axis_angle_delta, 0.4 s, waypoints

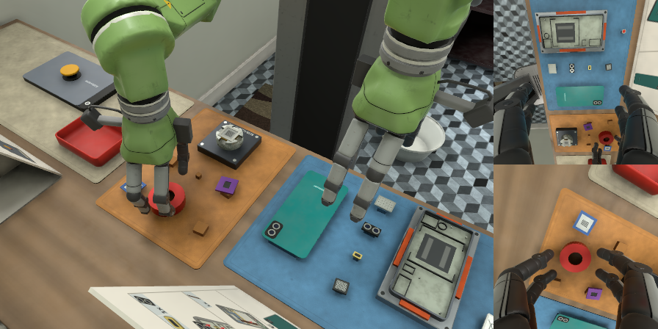R 489 -126 39, 0 0 -100, -97 -26 0, 64, tips 18 -40 147, 18 40 146, -18 40 146, -18 -39 146. L 429 151 143, 0 0 -100, 97 -26 0, 126, tips 18 74 147, 18 -74 147, -18 -74 147, -18 74 147. Camera 791 128 497, -63 -25 -74, -38 93 1

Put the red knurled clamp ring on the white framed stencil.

right position: 0.1 -0.1 -2.4; gripper: 6.4; thumb: 0.0 0.0 0.0; index: 0.0 0.0 0.0; middle: 0.0 0.0 0.0; ring: 0.0 0.0 0.0
left position: 0.0 0.0 0.0
